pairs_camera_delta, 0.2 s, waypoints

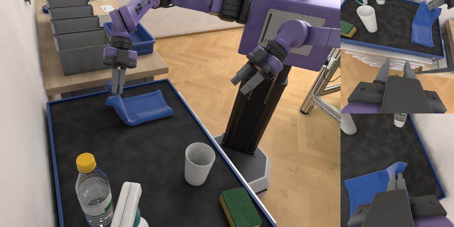R -163 -73 747, -10 99 5, -92 -7 -40, 6. L 218 -88 758, -69 68 24, -40 -64 66, 40. Camera 1533, 6 -74 -67

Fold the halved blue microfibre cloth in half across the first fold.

R: position x=+8 y=-4 z=+0 rotation rx=-0.3 ry=-0.7 rz=+0.8 grip=-1 | L: position x=+0 y=+0 z=+0
